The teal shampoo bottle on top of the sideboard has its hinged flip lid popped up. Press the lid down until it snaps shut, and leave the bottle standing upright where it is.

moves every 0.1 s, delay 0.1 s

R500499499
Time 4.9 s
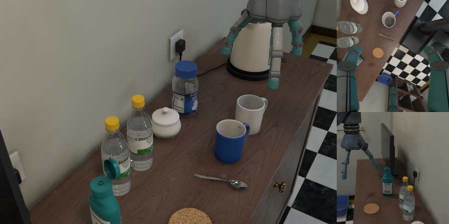C537 R548589414500600500585500448142t500418647i571541647m429541647e611571396

R500500499
Re503495499
Re507491498
Re510485497
Re511481497
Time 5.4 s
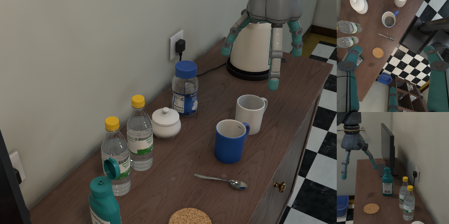C537 R548589414500600500585500448142t500418647i571541647m429541647e612568396

Re513477496
R500500500e514474496
Re514472496
Re514470496
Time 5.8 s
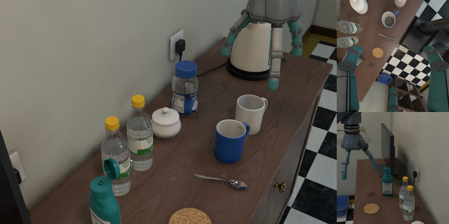C537 R548589414500600500585500448142t500418647i571541647m429541647e616560395

Re513469496
Re513468496
Re511468497
Re510468497
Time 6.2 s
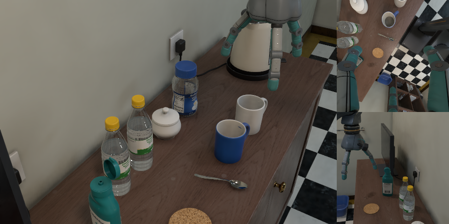C537 R548589414500600500585500448142t500418647i571541647m429541647e620550394

Re509468497
Re508469498
Re506470498
Re505471498
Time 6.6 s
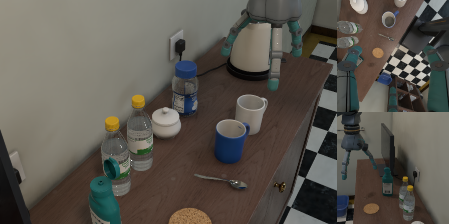C537 R548590414500600500585500448142t500418647i571541647m429541647e623540393

R501498499e504472499
Re504474499
Re503478499
Re501482500
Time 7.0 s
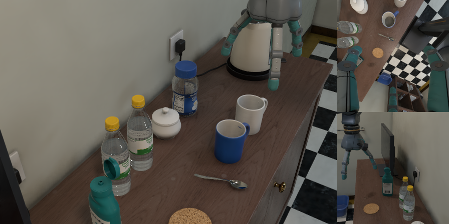C537 R549589414500600500585500448142t500418647i571541647m429541647e624532393

Re501486500
hold
Re500493500
hold
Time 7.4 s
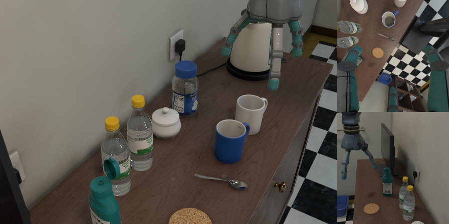C537 R549589414500600500585500448142t500418647i571541647m429541647e624528393

hold
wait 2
Rt500502501i499500500m501500500
Rt500524508i489495505m510494505
Rt500557510i469485510m529483510
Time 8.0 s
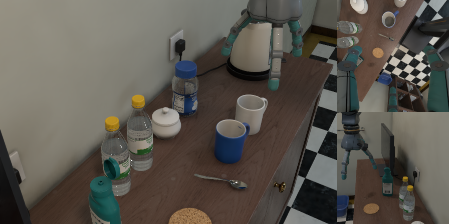C537 R549589414500600500585500448142t500420648i570541647m430540647e624527392

Rt500583498i458479509m540476509
Rt500587476i459480505m540476505
Rt500555476i468484500m531481500
Rt500525485m519489498
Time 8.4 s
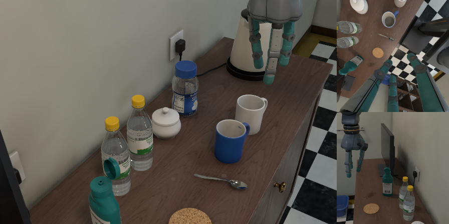C537 R549589414500600500585500448040t500517642i527520657m471516657e624527392

Rt500507495i493496499m507496499
Rt500498502i491494494m509495494
Rt500486508i496495483m505498483
Rt500479511i501496464m501500464
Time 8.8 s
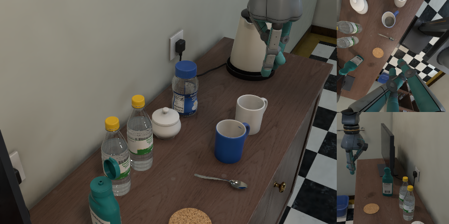C537 R549589414500600500585500448021t500528635i510510653m488506653e624527392

Rt500475511i508501462m494504462
Rt500480508i507504471m493505472
Rt500485507i499502483m501503484
Rt500495501i503502497m497502497
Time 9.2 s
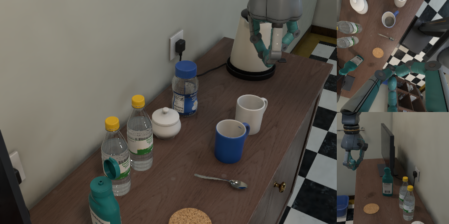C537 R549589414500600500585500448008t500502647i515508610m485508610e624527392

Ri502501498m498501498
R498499499500497500500m498501498
R492501496500488501500
R484502492500476502500
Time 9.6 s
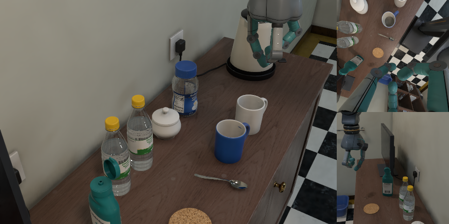C537 R548589414500600500586500449009t500500647i516509609m484509609e624527393

R474505488501462504500
R468506485501452505500
R464508484502446506500
R463508483503444506500
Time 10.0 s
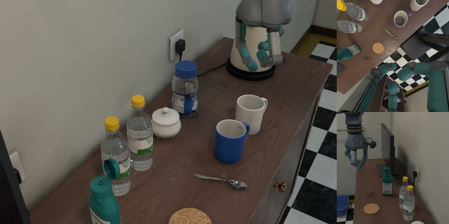C537 R540591410496600500599504489009t500500647i516509608m483509608e618530392

R462509483504443506500
R462509483505443506500
R462509484506443506500
R463510483506444506500
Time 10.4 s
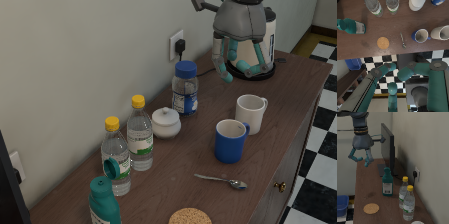C537 R527594405490600500585508551009t500500647i516509608m483509608e610533391

R463510483507444506500
R463510483508444507500
R463511483509443507500
R463511484510443507500
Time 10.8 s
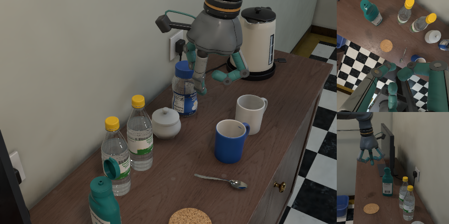C537 R515597400484599500537506593009t500500647i516509608m483509608e602538390

R464512484511444506500
R464512484512444506500
R464512484512445506500
R464513483513445507500
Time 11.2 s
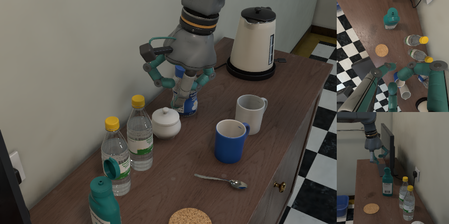C537 R502601395478597500474495597009t500500647i516509608m483509608e594543388

R464514484514445507500
R464515484515445507500
R465516484516445507500
R467516485516448506500
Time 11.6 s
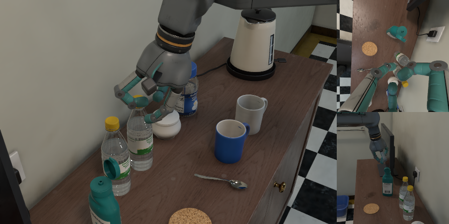C537 R490606389471596499424478562009t500500647i516509608m483509608e586550386

R473514488514457506500
R481511491511468504500
R490506495506481503500
hold
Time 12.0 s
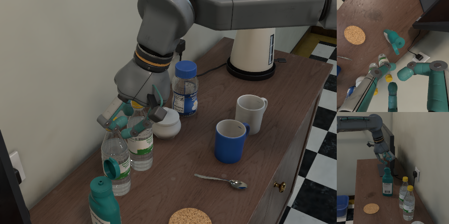C537 R481611385467594499407467516009t500500647i516509608m483509608e581556385

hold
R500499500
hold
hold
R502509498
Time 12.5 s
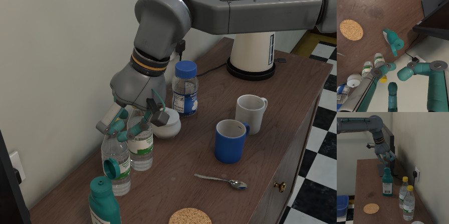C537 R481611385466594498407466512009t500500647i516509608m483509608e581556385

R502519497
R502528497
R501530498
R499526497
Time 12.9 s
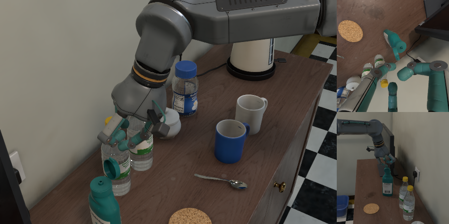C537 R481619384466594498407466512009t500500647i516509608m483509608e581556385

R496520495
R491509491
R487501487
R485495486
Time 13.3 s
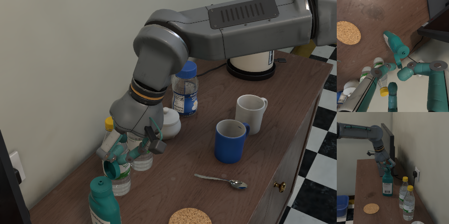C537 R478624382466594498407467512009t500500647i516509608m483509608e578559384

R486496486
R487498487
R489501488
R489504489
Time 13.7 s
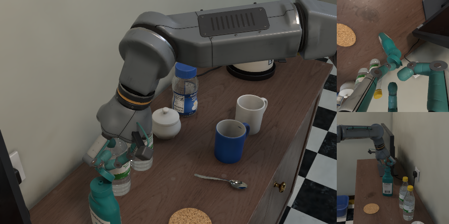C537 R474623378466594498406467512009t500500647i516509608m483509608e574565381

R490506490
R492508492
R495508494
R499508496
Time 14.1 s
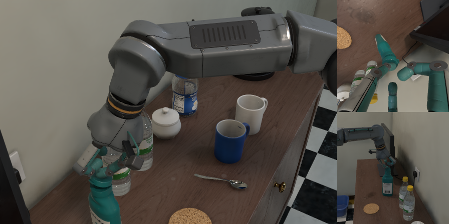C537 R471626375466594498406467512009t500500647i516509608m483509608e571570380

R501506498
R504505499
R504505500
hold
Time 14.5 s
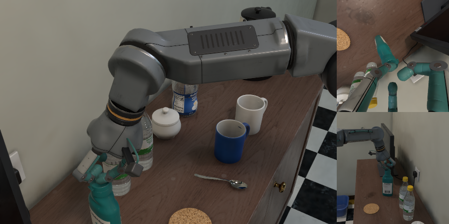C537 R471628374466594498407466512010t500501646i516509608m483509608e571569380

hold
Rt500497502
Rt500496502
hold
R501501500t500495503
R500499500t500495503
R498495500t500494503
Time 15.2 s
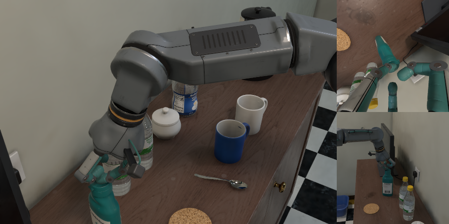C537 R471628374466594498407466512011t500502645i516509608m483509608e572568380

R497488500t500494503
R498478500
R504467501t500500501
R512456501t500503499
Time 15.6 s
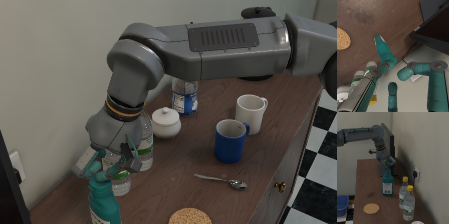C537 R471623374466594498407466512011t500497648i516509608m483509608e570570380

R520450501
R527449501
R527456501t500501499
R524466501
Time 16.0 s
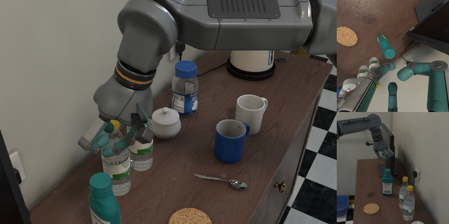C537 R478607375466594498407466512009t500500647i516509608m483509608e577560380

R516478500
R509488500
hold
hold
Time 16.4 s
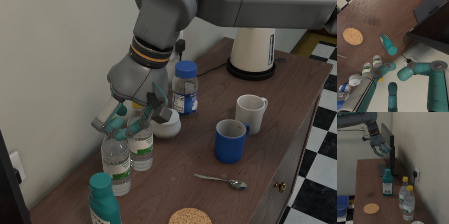C537 R482602375466594498407466512009t500500647i516509608m483509608e581556380

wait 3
R501498499
hold
hold
R501499500
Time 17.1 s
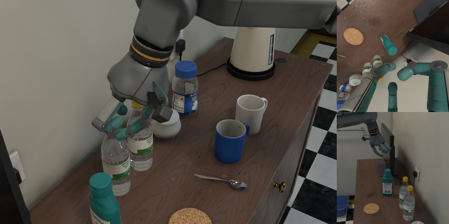C537 R482602375466594498407466512009t500500647i516509608m483509608e580556380

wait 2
Rt500499500
Rt500488504i503502511m497502511
Rt500462509i517510531m483510531
Rt500441505i540523537m460523537
Rt500438496i548528524m453528524
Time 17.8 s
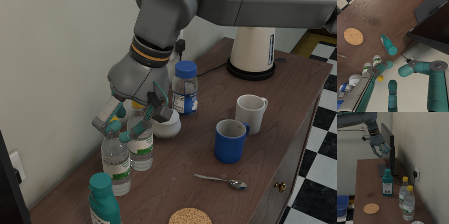C537 R482602375466594498407466512042t500474654i526515632m474515632e580556380

Ri533520508m467519508
Rt500477493i518511499m482511499
hold
hold
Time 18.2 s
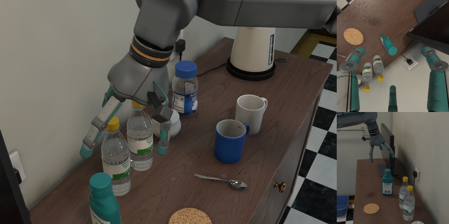C537 R482602375466594498407466512142t500421648i569540647m431540647e580556380

hold
hold
hold
hold
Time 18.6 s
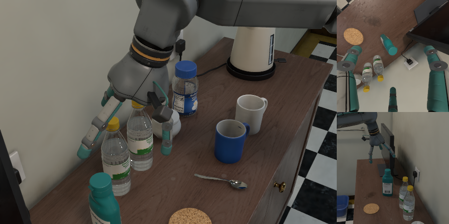C537 R482602375466594498407466512142t500418646i571541647m429541647e580556380

hold
hold
hold
hold
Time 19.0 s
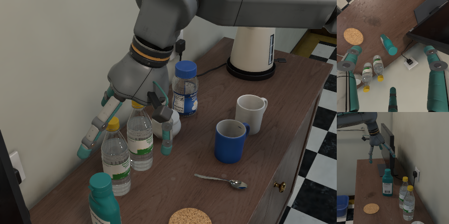C537 R482602375466594498407466512142t500418646i571541647m429541647e580556380

hold
